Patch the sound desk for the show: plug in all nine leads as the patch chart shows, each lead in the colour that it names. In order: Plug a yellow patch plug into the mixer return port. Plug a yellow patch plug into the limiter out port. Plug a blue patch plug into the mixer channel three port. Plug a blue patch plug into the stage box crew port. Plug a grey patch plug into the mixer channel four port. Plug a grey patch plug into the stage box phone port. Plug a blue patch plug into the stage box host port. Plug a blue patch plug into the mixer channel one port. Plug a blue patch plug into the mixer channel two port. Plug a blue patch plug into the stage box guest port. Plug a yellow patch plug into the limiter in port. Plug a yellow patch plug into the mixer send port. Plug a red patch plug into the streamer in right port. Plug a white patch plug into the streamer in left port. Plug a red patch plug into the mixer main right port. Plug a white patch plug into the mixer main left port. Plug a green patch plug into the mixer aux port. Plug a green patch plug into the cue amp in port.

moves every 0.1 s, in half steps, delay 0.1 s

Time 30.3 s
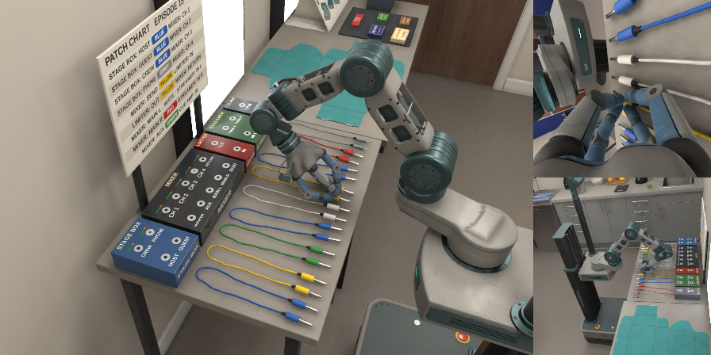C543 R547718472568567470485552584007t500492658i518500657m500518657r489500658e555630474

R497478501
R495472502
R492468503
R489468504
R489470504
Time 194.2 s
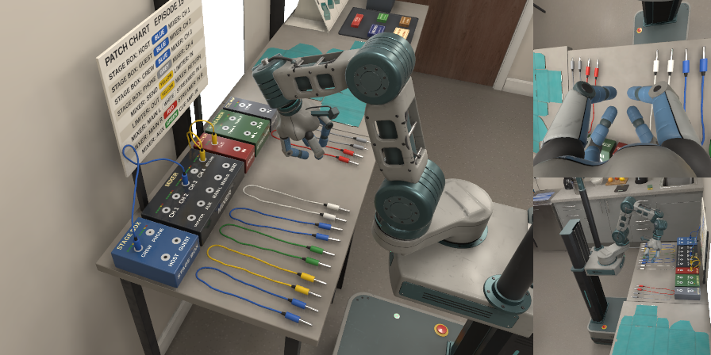C543 R536692486543589515419545463032t500474658i525500657m500526658r474500657e549604433

R558518565485504489500
R557520567485504489500
R554522568485504489500
R555522566484504488500
R555524566484504488500
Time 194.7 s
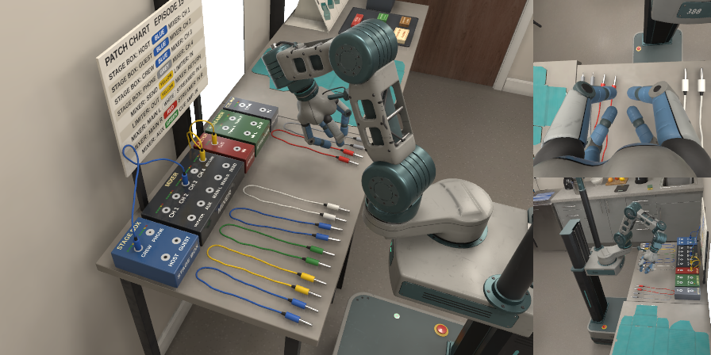C543 R550697501551586502422548460032t500474658i525500657m500526658r474500657e546607449

R553526567485502489500
R552528568485502489500
R552528568485504491500e490542597
R552530568483504490500
R553532567483504490500
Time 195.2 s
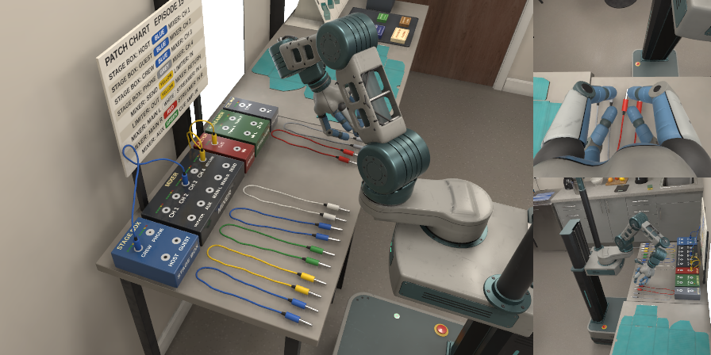C543 R565704519560579487425549455032t500474658i525500657m500526658r474500657e543615475

R551532566485504489500
R542526553488504492500
R526518534494502495500
R512508517497500496500
hold
